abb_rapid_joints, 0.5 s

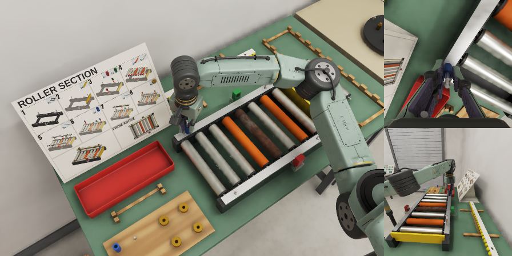R joints 25 106 -82 89 105 -98 126, 729 198 952, 1 0 -100, -86 -51 0, 15. Torso joints 617. Base. Camera 236 486 1815, 46 -29 -84, -55 -84 -2
MoveAbsJ [24.9,105.8,-82.1,89.0,105.5,-97.9,125.9], vmax, fine, tool0;
g_MoveTo 15.2;
Set_torso [617.4];
Set_base [0.0,0.0,0.0];

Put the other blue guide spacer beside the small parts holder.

MoveAbsJ [24.2,108.7,-80.3,86.1,108.0,-100.4,124.7], vmax, fine, tool0;
g_MoveTo 7.3;
Set_base [0.0,-0.1,0.0];
